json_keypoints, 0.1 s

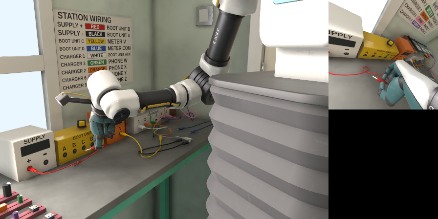R 269 -474 62, 2 2 -100, -18 -98 -2, 0, tips 18 35 106, 19 55 108, 7 45 64, -10 43 57, -21 41 52. Base. Camera 459 294 361, -46 -86 -23, -88 47 0
{"arm": {"points": [267.0, -475.6, 181.5, 271.2, -463.8, 61.8, 267.6, -483.7, 61.4], "thumb": [18.4, 34.9, 105.7], "index": [18.6, 55.3, 108.4], "middle": [6.8, 45.0, 64.2], "ring": [-9.8, 42.7, 57.1], "little": [-21.4, 40.8, 52.2]}, "base": [0.0, 0.0, 0.000]}

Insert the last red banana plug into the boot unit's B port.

{"arm": {"points": [254.0, -471.6, 170.9, 273.0, -474.6, 52.1, 264.9, -492.9, 52.9], "thumb": [18.3, 38.0, 104.4], "index": [19.6, 51.5, 106.6], "middle": [6.8, 45.1, 64.3], "ring": [-9.9, 42.9, 57.4], "little": [-20.7, 40.0, 53.1]}}
